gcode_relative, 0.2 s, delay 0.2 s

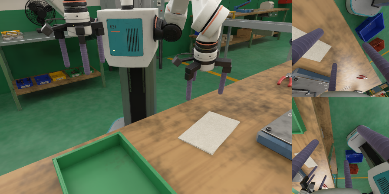R 593 5 1010, 0 0 -100, 0 -100 0, 116. L 497 379 903, -24 1 -97, -91 -35 22, 116. Camera 1143 314 1198, -87 -18 -46, -19 98 -3

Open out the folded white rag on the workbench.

T1 G91 G1 X0.0 Y0.4 Z0.0
T2 G91 G1 X19.6 Y-0.6 Z-7.2 A-1.8 B-1.7 C-9.4 S116.0
